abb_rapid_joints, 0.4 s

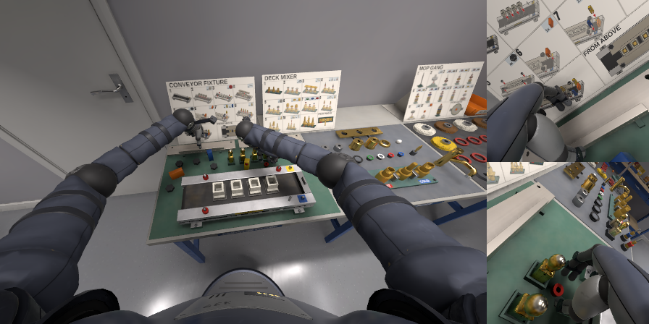R joints 67 6 -79 59 38 -110 130, 611 -109 38, 0 0 -100, 15 -99 0, 33, tips 15 23 124, 23 71 125, 6 71 126, -10 40 66, -21 39 59. L joints 63 28 -65 67 39 -63 47, 715 209 65, -1 -1 -100, -99 -13 1, 66, tips 15 -6 124, 24 -88 125, 6 -88 125, -10 -40 66, -22 -39 59. Torso joints 698. Base. Head 0 50. Camera 128 0 602, 64 0 -77, 0 -100 0
T_ROB_R: MoveAbsJ [66.8,5.8,-79.2,58.8,38.4,-109.8,129.6], vmax, fine, tool0;
T_ROB_R: g_MoveTo 33.2;
T_ROB_R: Set_thumb [14.9,22.8,124.3];
T_ROB_R: Set_index [23.5,70.7,125.3];
T_ROB_R: Set_middle [6.0,71.3,125.6];
T_ROB_R: Set_ring [-9.7,40.3,65.7];
T_ROB_R: Set_little [-21.2,38.9,59.3];
T_ROB_L: MoveAbsJ [63.1,28.4,-65.3,66.8,38.6,-63.2,46.9], vmax, fine, tool0;
T_ROB_L: g_MoveTo 66.3;
T_ROB_L: Set_thumb [14.7,-6.4,124.1];
T_ROB_L: Set_index [24.1,-87.8,125.5];
T_ROB_L: Set_middle [6.4,-87.6,125.1];
T_ROB_L: Set_ring [-10.2,-40.4,66.2];
T_ROB_L: Set_little [-21.6,-38.8,59.3];
Set_torso [698.4];
Set_base [0.0,0.0,0.0];
Set_head [0.0,50.1];

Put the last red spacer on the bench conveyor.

T_ROB_R: MoveAbsJ [66.8,5.7,-79.2,58.5,38.4,-109.7,129.5], vmax, fine, tool0;
T_ROB_R: g_MoveTo 33.0;
T_ROB_R: Set_thumb [14.9,22.6,124.3];
T_ROB_R: Set_index [23.5,71.2,125.3];
T_ROB_R: Set_ring [-9.8,40.9,65.3];
T_ROB_R: Set_little [-21.0,38.9,59.3];
T_ROB_L: MoveAbsJ [62.5,28.0,-65.5,66.1,37.4,-62.4,47.6], vmax, fine, tool0;
T_ROB_L: g_MoveTo 65.9;
T_ROB_L: Set_thumb [14.7,-6.5,124.1];
T_ROB_L: Set_index [24.1,-87.3,124.7];
T_ROB_L: Set_middle [6.4,-87.6,124.9];
T_ROB_L: Set_little [-21.5,-38.9,59.5];
